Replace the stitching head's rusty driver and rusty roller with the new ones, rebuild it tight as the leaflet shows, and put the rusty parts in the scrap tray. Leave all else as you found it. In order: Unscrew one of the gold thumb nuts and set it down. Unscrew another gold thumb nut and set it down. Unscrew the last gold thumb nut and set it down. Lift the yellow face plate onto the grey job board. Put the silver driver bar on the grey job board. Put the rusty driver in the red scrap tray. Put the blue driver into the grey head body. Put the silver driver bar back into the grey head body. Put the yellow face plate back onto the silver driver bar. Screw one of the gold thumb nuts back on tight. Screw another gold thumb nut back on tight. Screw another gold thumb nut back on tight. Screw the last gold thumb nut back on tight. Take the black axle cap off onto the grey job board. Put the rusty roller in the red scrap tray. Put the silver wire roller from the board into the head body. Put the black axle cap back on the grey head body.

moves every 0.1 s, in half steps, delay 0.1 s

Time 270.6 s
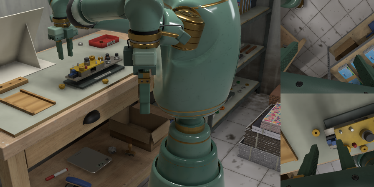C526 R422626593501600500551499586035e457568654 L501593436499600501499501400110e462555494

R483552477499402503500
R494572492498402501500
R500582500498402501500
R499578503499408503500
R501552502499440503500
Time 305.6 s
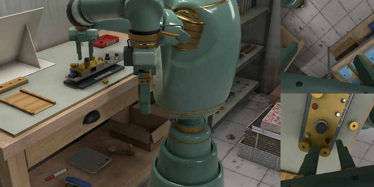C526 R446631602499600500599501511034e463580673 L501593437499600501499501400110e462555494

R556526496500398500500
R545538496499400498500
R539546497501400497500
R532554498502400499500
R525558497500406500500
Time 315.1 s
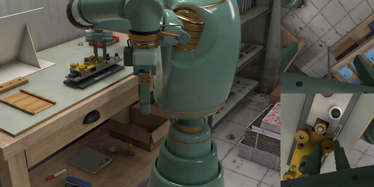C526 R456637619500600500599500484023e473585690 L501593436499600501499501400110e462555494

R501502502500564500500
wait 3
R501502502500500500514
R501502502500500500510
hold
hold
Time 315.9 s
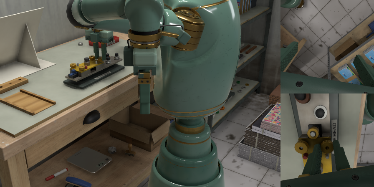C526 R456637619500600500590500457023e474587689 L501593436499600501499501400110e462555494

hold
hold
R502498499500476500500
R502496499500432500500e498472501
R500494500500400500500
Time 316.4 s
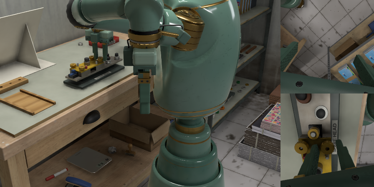C526 R456637619500600500595500470033e473584690 L501593437499600501499501400110e462555494

R500496500500388500500
R500498500500390500500
R501498502500390500500
R501500502500388500500
R502500499500388500500
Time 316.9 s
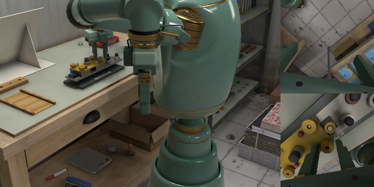C526 R456637619500600500575500566033e473577690 L501593437499600501499501400110e462555494

R502498499500388500500
R500498500500390500500
R500498500501388502500
R500500500500388500500
R502500499500388500500
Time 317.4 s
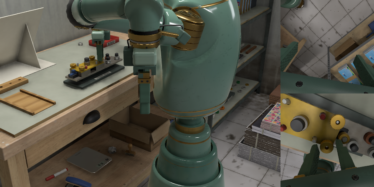C526 R456637619500600500481500598033e473571689 L501593437499600501499501400110e462555494

R500498500500390500500e501472497
R500498500500392500500
R500498500500390500500
R502500499500388500500
R500500500500388500500
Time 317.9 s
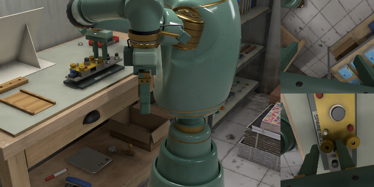C526 R456637619500600500406500533033e473565688 L501593436499600501499501400110e462555494

R502498499500390500500
R500498500500390500500
R503500501500390500500
R500498500500390500500
R500498500500390500500
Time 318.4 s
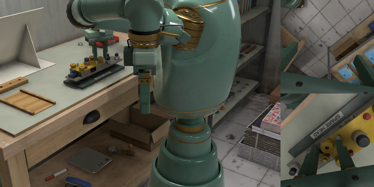C526 R456637619500600500424500436033e473560687 L501593436499600501499501400110e462555494

R500498500500388500500
R502500499502388499500e499474489
R503500501502388499500
R500500500500390500500
R500498500500390500500
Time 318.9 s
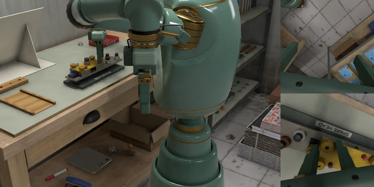C526 R456637619500600500517500402033e473555685 L501593436499600501499501400110e462555494

R501498502501414502480
R502498499500458500500
R502500499
R500500500500500500500
R500500500500524500500
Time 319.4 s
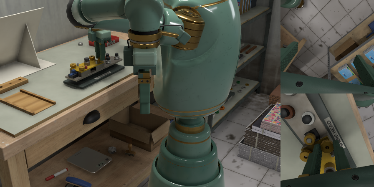C526 R456637619500600500562500422023e473553684 L501593437499600501499501400110e462555494

R500500500500570500500
R500500500500602500500
R500500500500610500500
R500500500498610501500
R500500500498610501500
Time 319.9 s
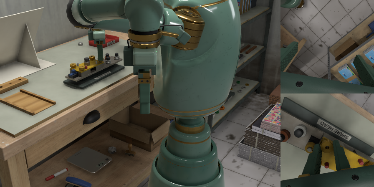C526 R456637619500600500492500400023e473557685 L501593437499600501499501400110e462555494

R500500500500612500500
R500500500500612500500
R500500500498610501500e501514506
R501500502498612501500
R501500502500610500500
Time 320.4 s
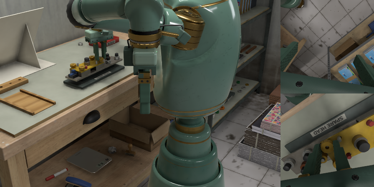C526 R456637619500600500410500457023e473561687 L501593437499600501499501400110e462555494

R501500502500610500500
R500500500498610501500
R501500502500612500500
R501500502500610500500
R501500502500610500500
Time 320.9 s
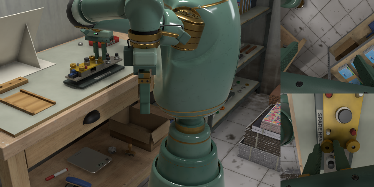C526 R456637619500600500417500555023e473567689 L501593436499600501499501400110e462555494

R501500502500612500500
R501500502500612500500
R501500502500610500500
R501500502500610500500
R501500502500612500500e500516500
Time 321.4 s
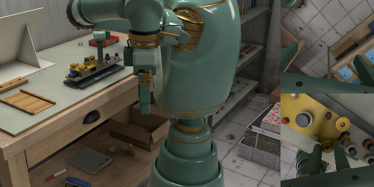C526 R456637619500600500506500600023e473574690 L501593436499600501499501400110e462555494

R501500502500612500500
R501500502500610500500
R501500502500610500500
R501500502500610500500
R501500502500610500500
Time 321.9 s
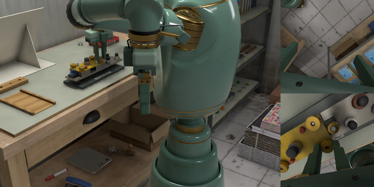C526 R456637619500600500589500545023e473580690 L501593436499600501499501400110e462555494

R501500502500612500500
R501500502500610500500
R501500502498586501500
R501500502498542501500
R501500502500510500500
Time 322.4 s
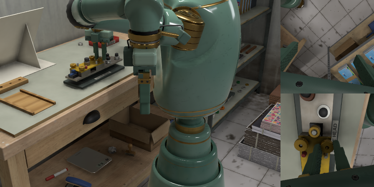C526 R456637619500600500591500458023e474586690 L501593436499600501499501400110e462555494

hold
hold
R501500502500498500515
R501500502500498500509
hold
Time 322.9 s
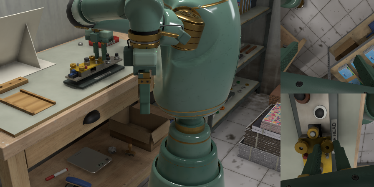C526 R456637619500600500590500456037e474586690 L501593436499600501499501400110e462555494

hold
R502498499500474500500
R502498499500430500500
R501498502500400500500
R500498500501392502500
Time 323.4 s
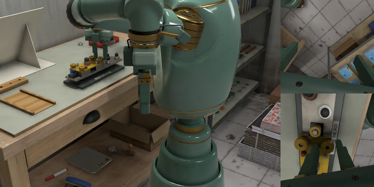C526 R456637619500600500599500490032e474583690 L501593437499600501499501400110e462555494

R500498500501390502500
R502498499500388500500e498466501
R500498500500390500500
R500498500500388500500
R502500499500388500500
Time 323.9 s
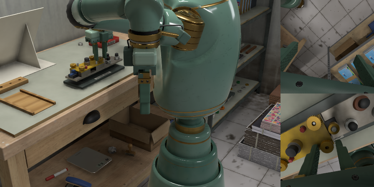C526 R456637619500600500560500580032e473575690 L501593437499600501499501400110e462555494

R502500499500388500500
R500498500500388500500
R500498500501392502500
R503500501501390502500
R503498501500388500500
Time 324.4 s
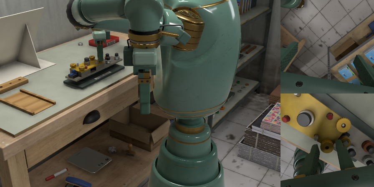C526 R456637619500600500461500592032e473569689 L501593437499600501499501400110e462555494

R500498500500388500500
R500500500500390500500e500474496
R500500500500390500500
R500498500500390500500
R500498500500390500500
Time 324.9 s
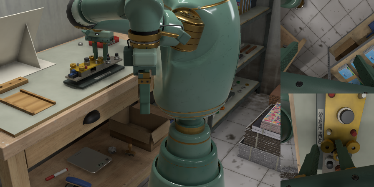C526 R456637619500600500401500512032e473563688 L501593436499600501499501400110e462556494

R502498499502390499500
R502498499500390500500
R500500500500390500500
R501500502500390500500e502478495
R501498502500390500500
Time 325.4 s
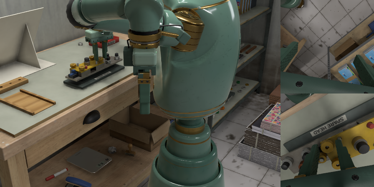C526 R456637619500600500439500421032e473558686 L501593437499600501499501400110e462555494

R502500499500390500500
R502502499502388499500
R500500500503388501500
R500498500500390500500
R500498500500414500500
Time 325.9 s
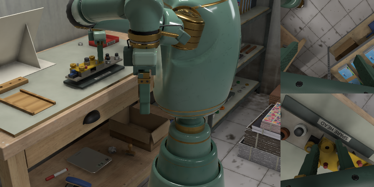C526 R456637619500600500537500407032e473554684 L501593436499600501499501400110e462555494

R500498500500458500500
hold
hold
R503500501500500500480
hold
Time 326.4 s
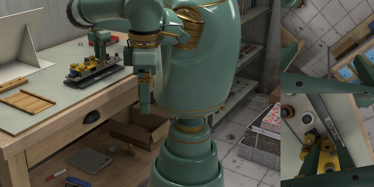C526 R456637619500600500562500422032e473553684 L501593437499600501499501400110e462555494

hold
R500500500
R500500500500526500500
R500500500500570500500
R500500500500600500500
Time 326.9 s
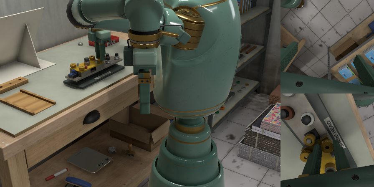C526 R456637619500600500551500414024e473554684 L501593437499600501499501400110e462555494

R500500500500610500500
R500500500500612500500
R500500500500610500500e500510504
R500500500500610500500
R500500500500610500500
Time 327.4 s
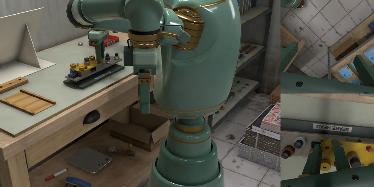C526 R456637619500600500453500412024e473558686 L501593437499600501499501400110e462555494

R501500502500612500500
R501500502500612500500
R501500502500612500500
R501500502500610500500
R501500502500612500500
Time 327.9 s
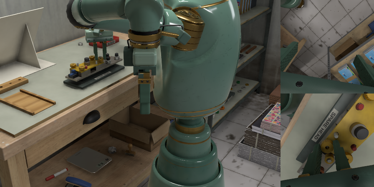C526 R456637619500600500400500496024e473563688 L501593436499600501499501400110e462555494

R501500502500612500500
R501500502500610500500
R501500502500610500500
R501500502500612500500
R501500502500612500500
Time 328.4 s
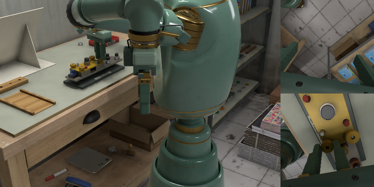C526 R456637619500600500447500585024e473570689 L501593436499600501499501400110e462555494

R501500502500610500500
R501500502500610500500
R501500502500610500500
R501500502500612500500e501518502
R501500502500614500500
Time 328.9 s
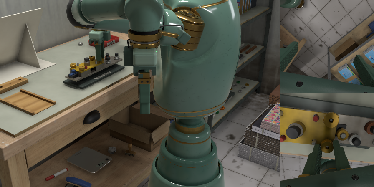C526 R456637619500600500545500589024e473576690 L502593436499600501499501400110e462555494

R501500502500612500500
R501500502500610500500
R501500502500610500500
R501500502500610500500
R502500504500612500500
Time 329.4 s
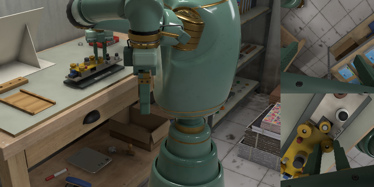C526 R456637619500600500600500505024e473583690 L501593436499600501499501400110e462555494

R502500504500586500500
R502500504500542500500
hold
hold
R502500504500498500514
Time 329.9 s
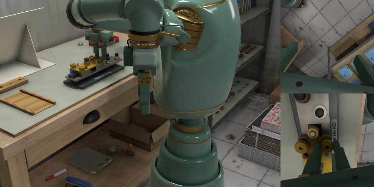C526 R456637619500600500590500456024e474586690 L501593436499600501499501400110e462555494

R502500504500498500509
R501500502500490500500
R502498499502452499500
R501496497502412499500
R501496497500394500500
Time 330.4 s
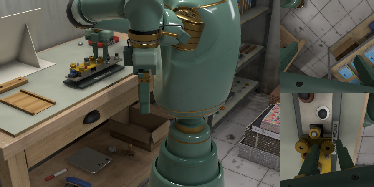C526 R456637619500600500598500479033e473583690 L501593437499600501499501400110e462555494

R500498500500390500500
R501500502500388500500e500466500
R500500500500390500500
R502498499500390500500
R502498499500388500500
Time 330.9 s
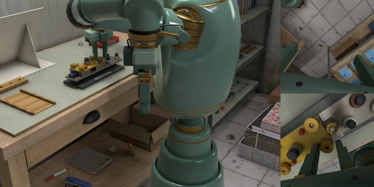C526 R456637619500600500568500574033e473575689 L501593436499600501499501400110e462555494

R500498500500390500500
R500498500500390500500
R502498499500390500500
R500498500500388500500
R501500502500390500500
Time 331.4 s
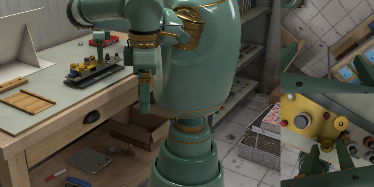C526 R456637619500600500471500596033e473569689 L501593437499600501499501400110e462555494

R501500502500388500500
R502498499500388500500
R502498499500390500500
R500498500500390500500e500476496
R500500500500390500500
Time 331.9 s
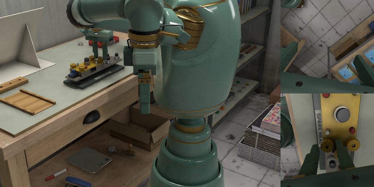C526 R456637619500600500403500523033e473564688 L501593436499600501499501400110e462556494

R500500500500390500500
R500498500500388500500
R503498501500388500500
R502498499500390500500e502476495
R500500500500388500500
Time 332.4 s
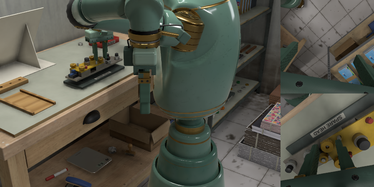C526 R456637619500600500431500428033e473558686 L501593437499600501499501400110e462555494

R500500500500390500500
R500502500502388499500
R500500500503388501500
R502500499500390500500
R503498501500396500480
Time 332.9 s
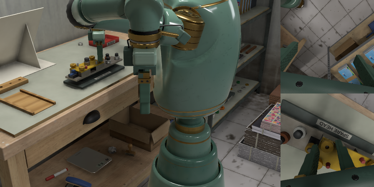C526 R456637619500600500527500404033e473554684 L501593436499600501499501400110e462555494

R500498500500434500500
R500500500500478500500
hold
R500500500500508500500
R500500500500546500500
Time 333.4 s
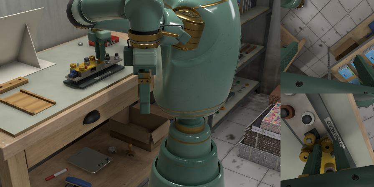C526 R456637619500600500562500421024e473553684 L501593437499600501499501400110e462555494

R500500500500588500500
R500500500500608500500
R500500500500610500500
R500500500500610500500e500508504
R500500500500612500500
